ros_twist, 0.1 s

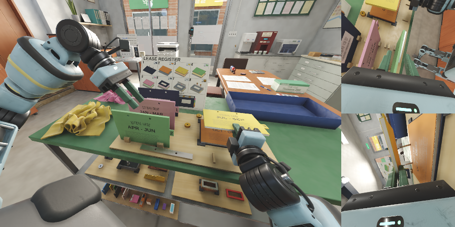R 610 8 97, 93 34 -13, -12 -5 -99, 8. L 442 307 200, 20 -58 -79, -93 -37 4, 36. Base. Head 32 35. Camera 227 47 377, 70 43 -57, 53 -85 0

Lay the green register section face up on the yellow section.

right_twist: {linear: {x: -0.001, y: 0.000, z: -0.010}, angular: {x: 0.00, y: 0.00, z: 0.00}}
right_gripper: {position: 0.000}
left_twist: {linear: {x: -0.014, y: -0.001, z: -0.003}, angular: {x: -0.01, y: -0.08, z: -0.06}}
left_gripper: {position: 0.036}
cmd_vel: {linear: {x: 0.000, y: 0.000}, angular: {z: 0.00}}
head: {pan: 0.00, tilt: 0.00}
